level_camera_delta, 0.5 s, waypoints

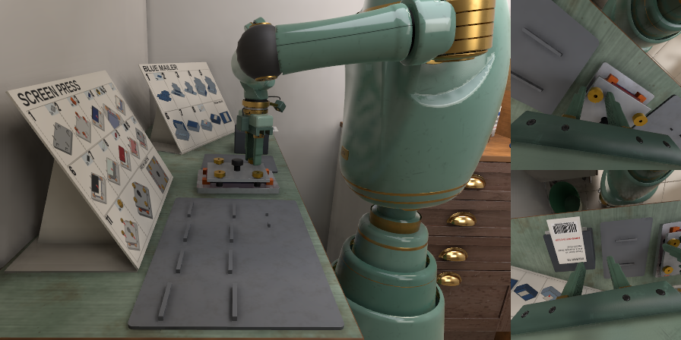R 8 172 1177, 0 100 0, 19 0 -98, 40. L 8 279 956, 0 100 0, 44 0 -90, 36. Base. Camera 334, 2 31 95, 100 -5 0

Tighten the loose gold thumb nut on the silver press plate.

R500500500 L500500501500501500491 B500500500
